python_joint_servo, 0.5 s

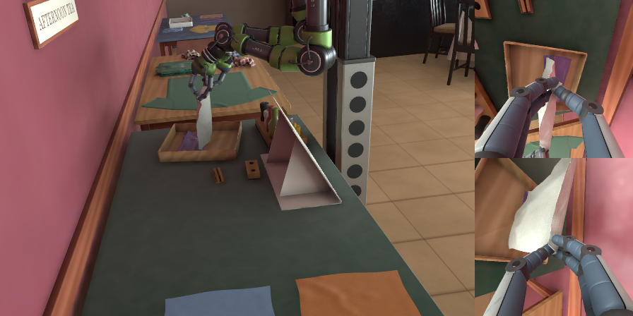R joints 18 -21 119 16 -98 -41, 410 -205 237, 63 46 -62, 64 14 76, 0, tips 0 -4 145, 12 5 147, -12 3 147. L joints -39 -8 112 -28 -58 -145, 451 -2 250, 22 -4 -98, 97 -14 22, 0, tips 0 6 145, 12 -1 147, -12 -3 148. Torso joints 840. Base. Camera 469 1630 743, -8 -90 -42, -99 12 -7
right.servo_j([0.319, -0.366, 2.079, 0.279, -1.717, -0.723])
right.gripper.move(0.000)
right.move_thumb(0.000, -0.004, 0.145)
right.move_index(0.012, 0.005, 0.147)
right.move_middle(-0.012, 0.003, 0.147)
left.servo_j([-0.675, -0.145, 1.961, -0.485, -1.019, -2.523])
left.gripper.move(0.000)
left.move_thumb(0.000, 0.006, 0.145)
left.move_index(0.012, -0.001, 0.147)
left.move_middle(-0.012, -0.003, 0.148)
torso.move(0.840)
base.move(0.000, 0.000, 0.000)

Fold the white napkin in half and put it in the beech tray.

right.servo_j([0.303, -0.286, 1.965, 0.277, -1.681, -0.716])
right.move_thumb(0.000, 0.015, 0.134)
right.move_index(0.012, -0.011, 0.139)
right.move_middle(-0.012, -0.012, 0.138)
left.servo_j([-0.642, -0.082, 1.842, -0.490, -0.953, -2.515])
left.move_thumb(0.000, -0.014, 0.134)
left.move_index(0.012, 0.015, 0.138)
left.move_middle(-0.012, 0.015, 0.138)
